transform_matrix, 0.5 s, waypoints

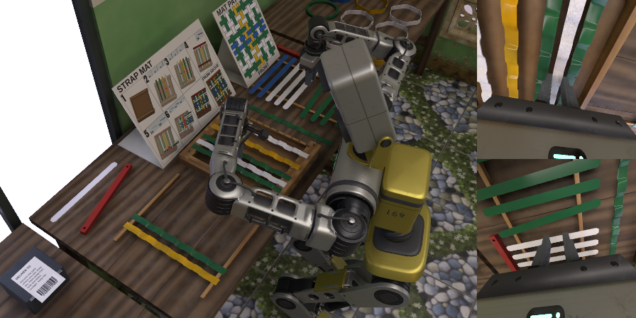R 274 -442 87, 0 0 -100, 26 97 0, 25. L 410 -43 57, 0 0 -100, 26 97 0, 18. Base. Camera 83 900 1206, 21 -62 -76, -95 -32 0
right matrix: -0.966 0.258 0.000 0.274 0.258 0.966 0.001 -0.442 0.000 0.001 -1.000 0.087; gripper: 0.025
left matrix: -0.966 0.257 0.001 0.410 0.257 0.966 0.004 -0.043 0.000 0.004 -1.000 0.057; gripper: 0.018
base: 0.000 0.000 0.000

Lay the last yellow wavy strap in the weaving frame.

left matrix: -0.967 0.256 0.000 0.410 0.256 0.967 0.004 -0.043 0.001 0.003 -1.000 0.056; gripper: 0.033
